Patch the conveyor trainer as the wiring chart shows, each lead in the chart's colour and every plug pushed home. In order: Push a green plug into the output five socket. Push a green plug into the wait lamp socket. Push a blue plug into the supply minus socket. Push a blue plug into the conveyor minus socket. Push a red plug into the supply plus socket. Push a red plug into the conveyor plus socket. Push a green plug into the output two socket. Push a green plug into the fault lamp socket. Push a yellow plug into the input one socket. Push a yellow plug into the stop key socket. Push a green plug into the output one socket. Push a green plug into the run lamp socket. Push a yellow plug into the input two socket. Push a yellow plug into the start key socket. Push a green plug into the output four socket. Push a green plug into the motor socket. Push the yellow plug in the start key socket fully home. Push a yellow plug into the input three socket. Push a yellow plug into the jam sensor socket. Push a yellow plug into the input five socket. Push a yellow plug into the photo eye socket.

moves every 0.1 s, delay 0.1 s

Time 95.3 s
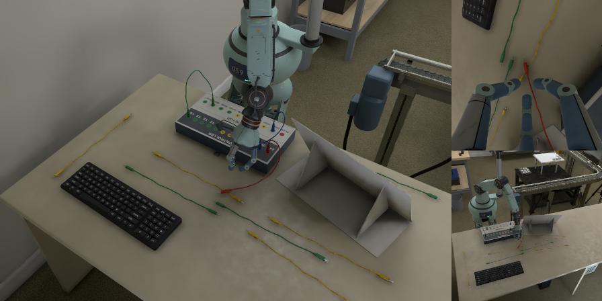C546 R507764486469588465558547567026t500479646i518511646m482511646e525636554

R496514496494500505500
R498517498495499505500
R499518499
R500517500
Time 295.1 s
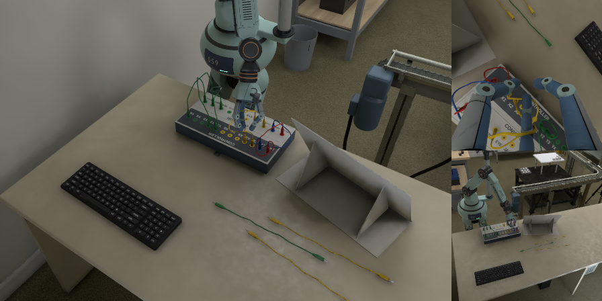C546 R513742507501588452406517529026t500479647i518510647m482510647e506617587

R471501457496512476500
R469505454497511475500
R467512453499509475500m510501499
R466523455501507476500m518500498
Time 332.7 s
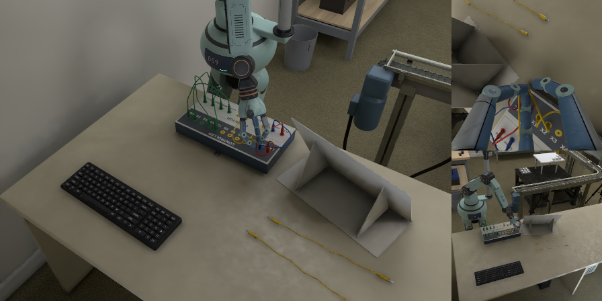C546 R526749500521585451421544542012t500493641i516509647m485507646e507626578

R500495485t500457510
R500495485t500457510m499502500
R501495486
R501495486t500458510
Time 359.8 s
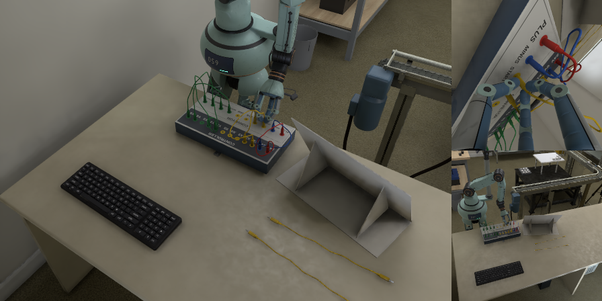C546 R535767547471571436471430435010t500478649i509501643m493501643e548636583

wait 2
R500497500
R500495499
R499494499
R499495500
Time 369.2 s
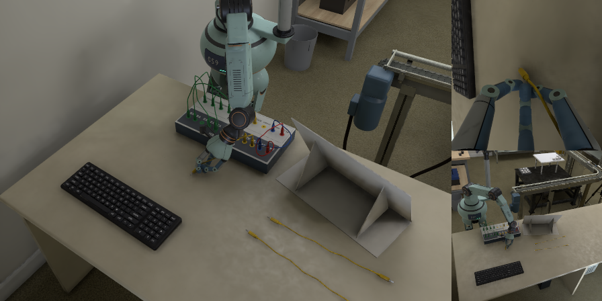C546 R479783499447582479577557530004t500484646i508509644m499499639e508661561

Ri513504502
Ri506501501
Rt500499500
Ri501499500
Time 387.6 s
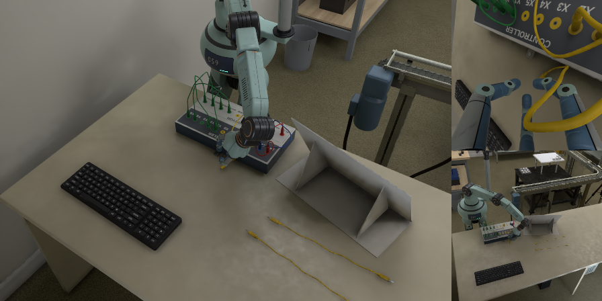C546 R497768504460582540558557442025t500479646i518510646m482510647e514682558

R500515500500506500500
R500514500
R499508500
hold
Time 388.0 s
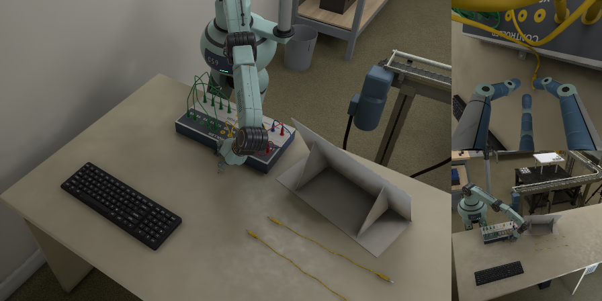C546 R497774504465582545551557436025t500479646i518510646m482510647e513700559

R500500499
hold
hold
hold
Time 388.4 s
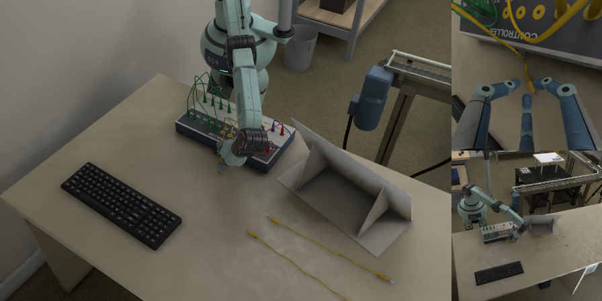C546 R497775503465582545551557436025t500479646i518510646m482510647e513701559

R500490500500497499500
R499481500500494497500
R499482501499488493500
R498488502498481489500
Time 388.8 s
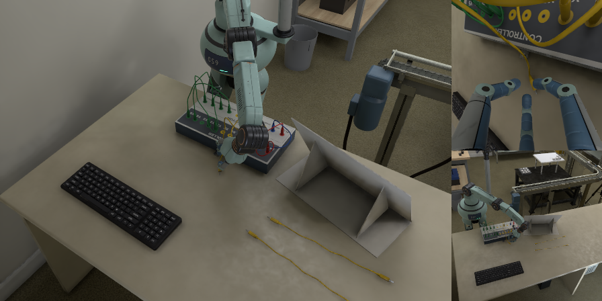C546 R496770503464583543557555440025t500479646i518510646m482510647e512684558

R498490502495477487500
R498491502493476487500
R498492503491477487500
R497493504490477488500
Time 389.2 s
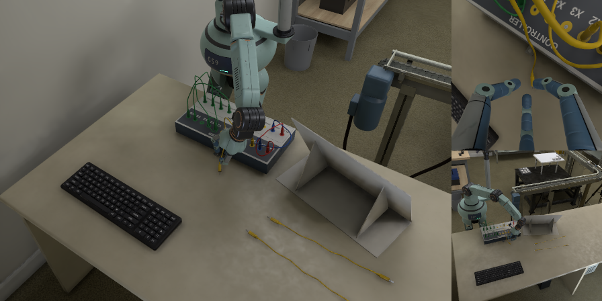C546 R496767504468591527580541457025t500479646i517510646m482510647e510664560

R496493504489477489500
R496494504488477489500
R496495505486477490500
R495496505485477492500
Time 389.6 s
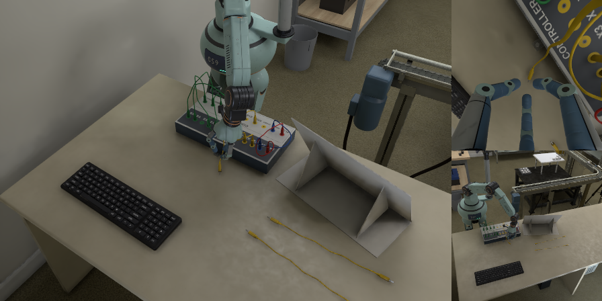C546 R495764505479598502596521484025t500479646i517510646m482510647e505644567

R494497505484478494500
R494499505483480495500
R496500504487485497500
R497500502492491499500
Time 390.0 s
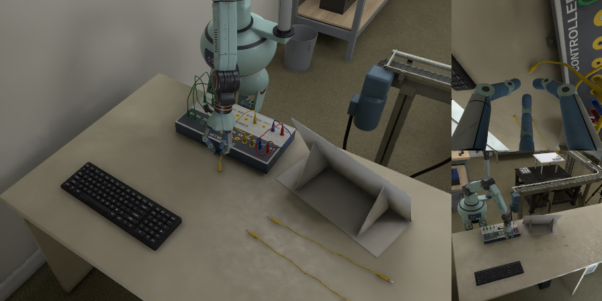C546 R493763506492596473598512514025t500479646i518510646m482510647e499633573

R498500501494494499500
R497500501494495500500
R498500501495495500500
R500500501497496499500
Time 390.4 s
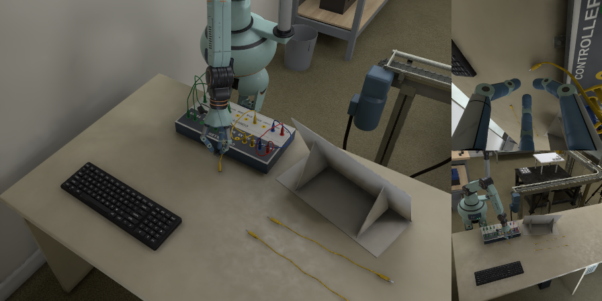C546 R492763507497592462596513525025t500479646i518510646m482510647e495631575

hold
hold
hold
R499494501496495500500
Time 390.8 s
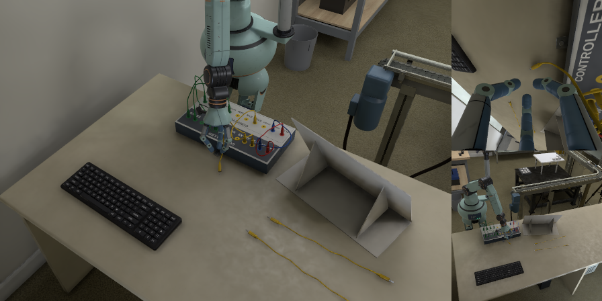C546 R492763507499592460595513527025t500479646i518510646m482510647e495631575

R499487501491490500500
R498483502486485500500
R498483503483482501500
R497489504483479504500
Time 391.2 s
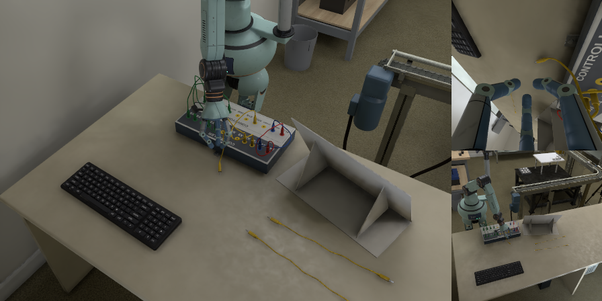C546 R491756507508583444588520543025t500479646i518510646m482510647e491627579

R495495504486478507500
R495502504491477509500
R496507503495476512500
R497509501497476513500
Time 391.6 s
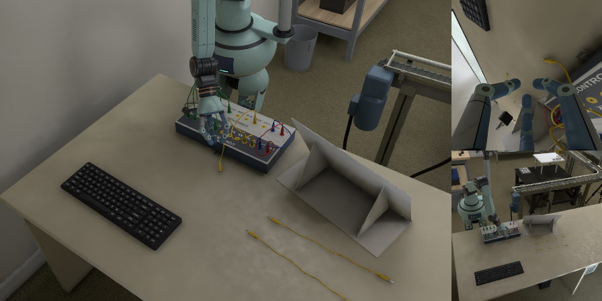C546 R490756509517576437569537563025t500479646i518510646m482510647e486628580

R498509501498476513500
R498509502498476513500
R498508502497476513500
R498509502496476513500
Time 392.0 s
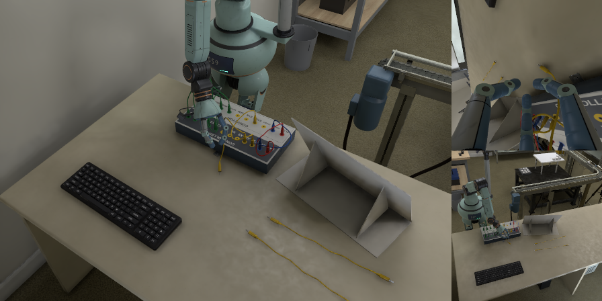C546 R489759509523578441533550580025t500479646i518510646m482510647e483631578

R498509501496476513500
R498510501496476513500
R499511501496475512500
R500512501496475512500
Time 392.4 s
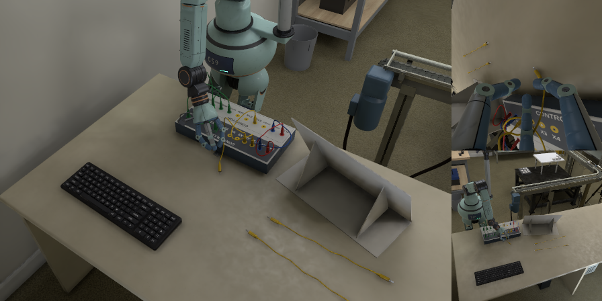C546 R489764510528579446492558581025t500479646i518510646m482510647e480634577

R499512500496477511500
R499513500497480509500
R500515500497484507500
R500517501499492504500
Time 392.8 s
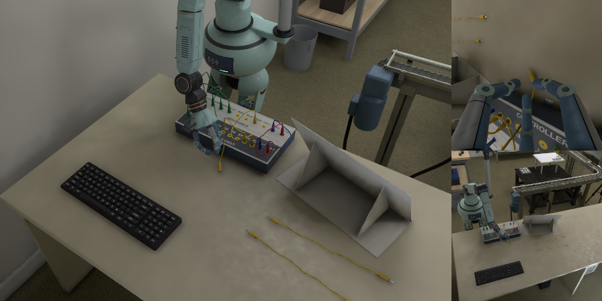C546 R489769510533582452458558570025t500479646i518510646m482510647e478639574

R500516500
R500510500500500500500
hold
hold
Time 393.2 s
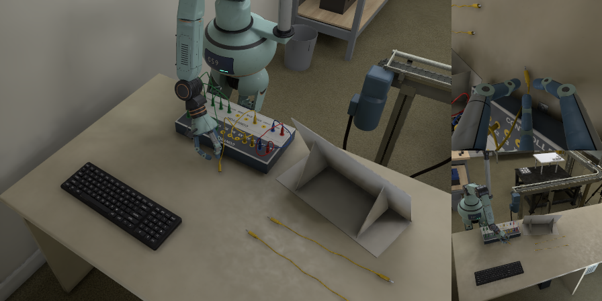C546 R489775511533582453454557568025t500479646i518510646m482510647e477644572

hold
R500494500500497500500
R500488499500494501500
R500487498500488501500
R500489498500483500500
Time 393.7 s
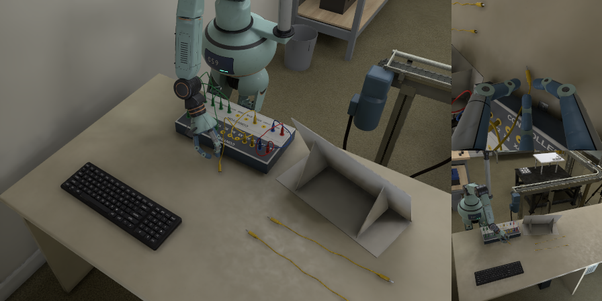C546 R489772510535582455450557565025t500479646i518510646m482510647e477642573

R500491498501479500500
R500492498501475501500
R500492498501474501500
R499492498501473501500
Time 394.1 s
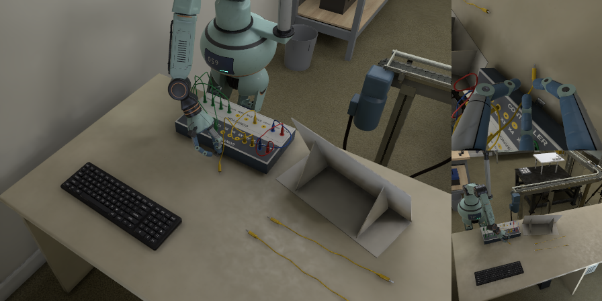C546 R489768510546583468432556548025t500479646i518510646m482510647e475643573

R499493498501472501500
R500494497501472501500
R501494496500472501500
R502494495500472501500
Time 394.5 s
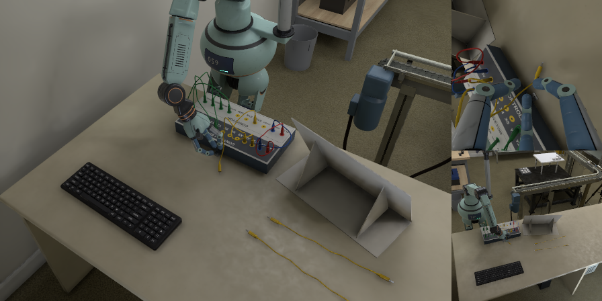C546 R489765510553584489417554517025t500479646i518510646m482510647e475648571

R503496494500472501500
R502498493499472501500
R502499492499472501500
R503501492499472502500
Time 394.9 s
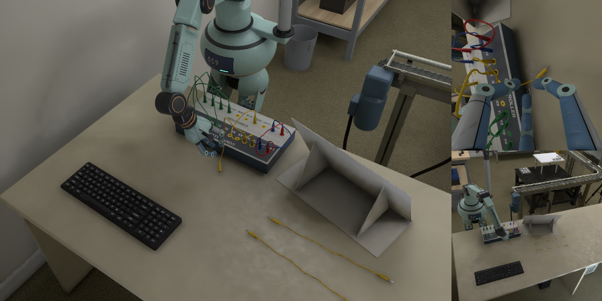C546 R489763508551585511417552481025t500479646i518510646m482510647e478657566

R503503493499473502500
R503505494499473501500
R502506495499472501500
R502507496499472501500
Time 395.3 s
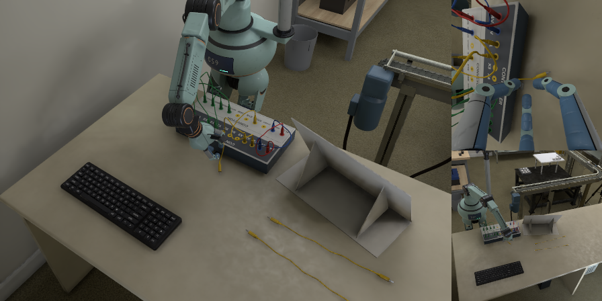C546 R490764505540587529430550448025t500479646i518510646m482510647e483670562

R502509497499473501500
R502511498499474501500
R502512499499478500500
R501514500499483500500
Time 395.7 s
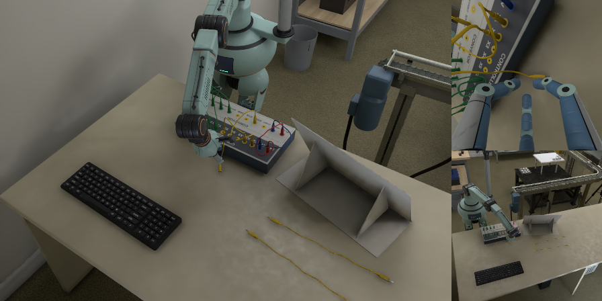C546 R490768504522588542460548422025t500479646i518510646m482510647e490688559

R500516500499490501500
R501515500
R500510500500500500500
hold
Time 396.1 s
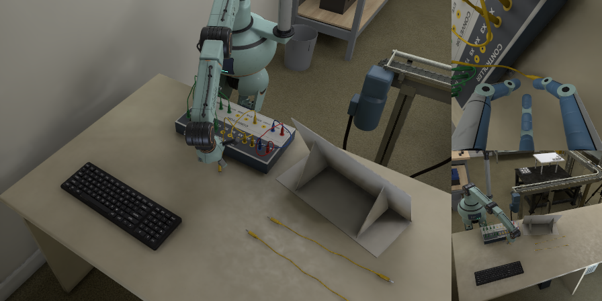C546 R490774504516588544470547417025t500479646i518510646m482510647e492695559

hold
hold
R502504500
R503508501
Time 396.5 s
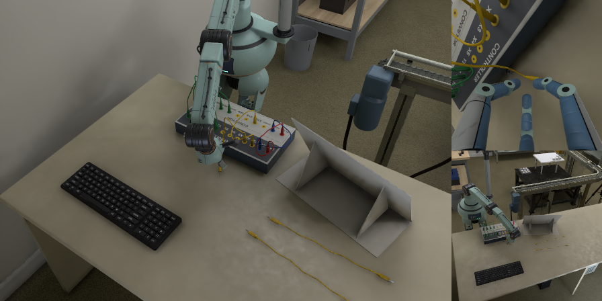C546 R490775504517588544469547417025t500479646i518510646m482510647e492696559

R504512503
R504515504
R504514505
R503512505
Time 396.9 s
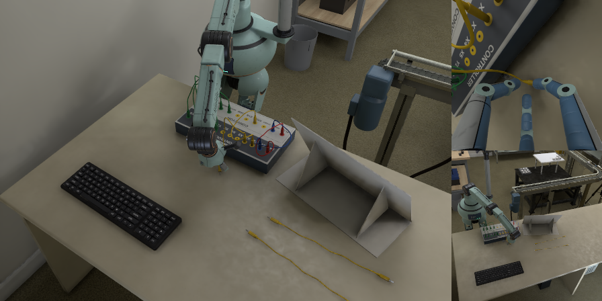C546 R492780505517588544469547417025t500479646i518510646m482510647e493697559

R501511503
R500511501
R500510500
R500510500
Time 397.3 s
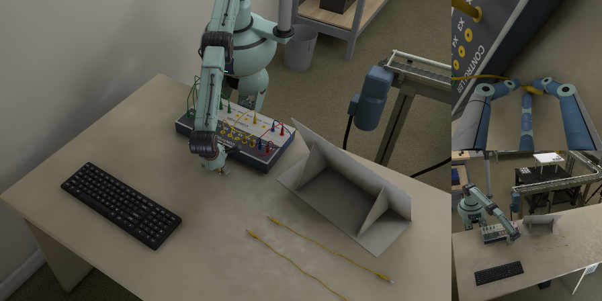C546 R492784506517588544469547417024t500479646i518509646m482509646e493698559

R500511501501499500500
R501512502i501505502m500505502
Ri501506503m499506503e502509502
Ri502507504m498508504e501500500
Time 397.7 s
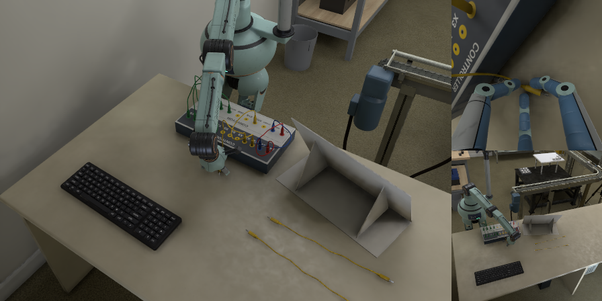C546 R492785505516589544470546417021t500479646i517504644m483504644e494707561

R501510503i503509505m496509505e501501501
Ri504510505m496510505e502505502
Ri505511505m495512505
Ri506513506m494513506
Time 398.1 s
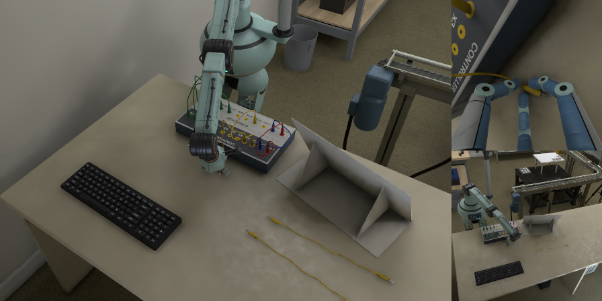C546 R492785505516589544470547417020t500479646i516503644m484503644e494706560

Ri506514505m494514505
Ri490499501m510500501
Ri481494489m520494489
Rm519495489
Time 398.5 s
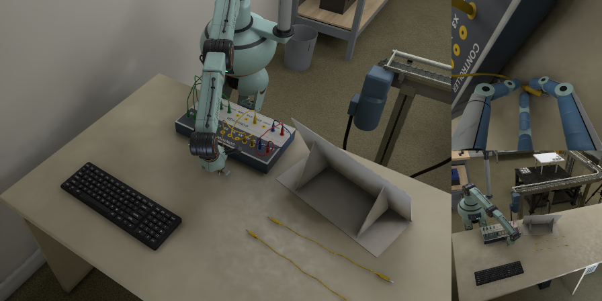C546 R492785505516589544470546417019t500479646i515504645m484503645e494706560

Ri487498491m513498491
Ri488501495m512502495
Ri489502496m512503496
hold
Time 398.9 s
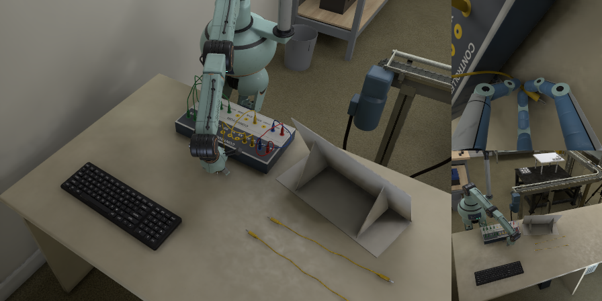C546 R492787506516588544470547417012t500479646i510499640m490498640e494707561

Rm511503496
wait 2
R500491501500502500500
R499478500500505500500
R495472499500513500500i488499494m513500494
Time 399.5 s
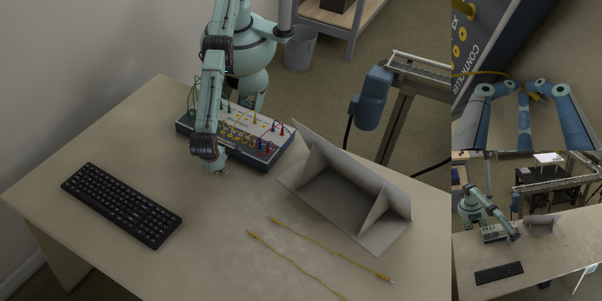C546 R493784506517588544468547418011t500480646i510501641m489500641e493702560

R490476499500520500500i486496492m515498492
R486482497500524500500i485495490m516497490
R483489496501525500500i484495490m516496490
R482494497501525500500i484495489m517496489
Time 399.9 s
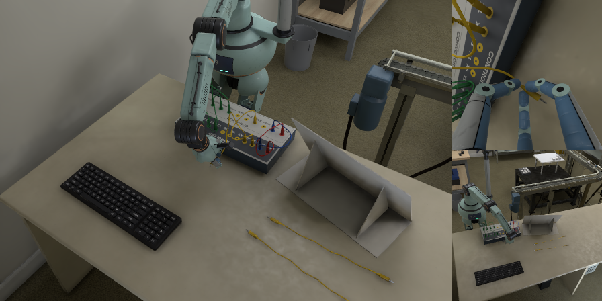C546 R488775505529588537445547431011t500479646i510500641m490500641e487685559

R482497497500524500500i483496489
R481502496499524500500
R482508496500523500500
R487517498500519500500
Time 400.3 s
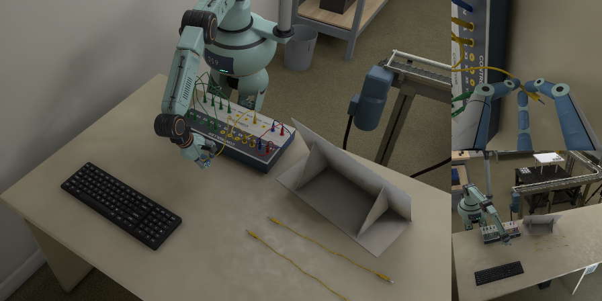C546 R480775503540588524424547455011t500479646i509499640m489498640e479680561

R494524500500512500500
R498522500500506500500
R500517500
R500509500
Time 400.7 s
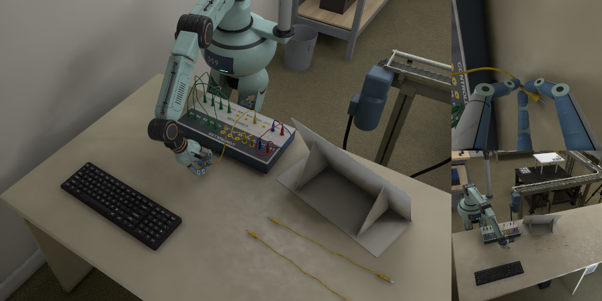C546 R478783503544588518418547468011t500479647i509499640m489498640e475684563

R500503500
hold
hold
hold
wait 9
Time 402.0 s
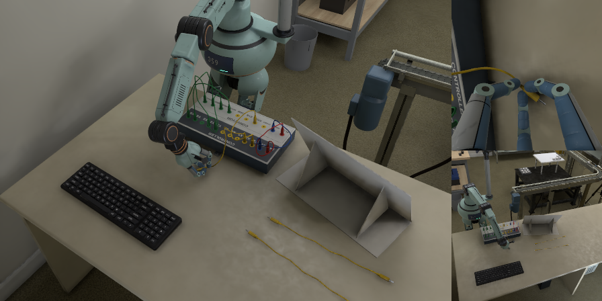C546 R478785503544588518418547468011t500479647i509499640m489498640e475686563

hold
hold
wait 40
Rt500494500i518514507m484514507
Rt500493500i521517508m481517507
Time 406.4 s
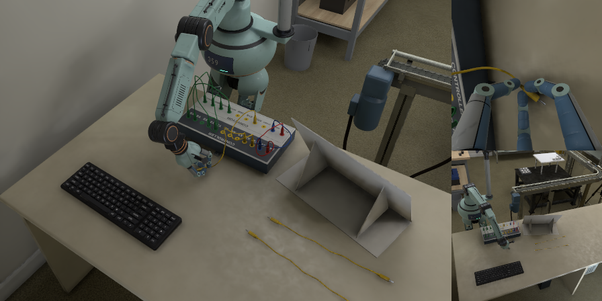C546 R478785503544588518418547468011t500479647i509499640m489498640e475686563

Ri523519508m478519507
Rt500499500i509509503m492509502
Ri505508502m497508502
R500504500
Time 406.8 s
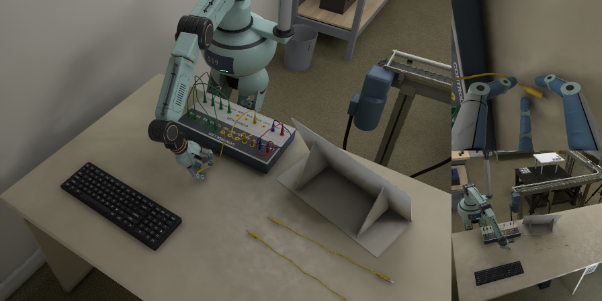C546 R478784503544588517418547468039t500472647i524511646m475511646e475686563

Ri503507502m500507502
Ri503508502
Rm500508502
Rm501508502
R500504500i502508502
R500503500i502509502m501508502
R499499499m501509501
R498493499i501508502
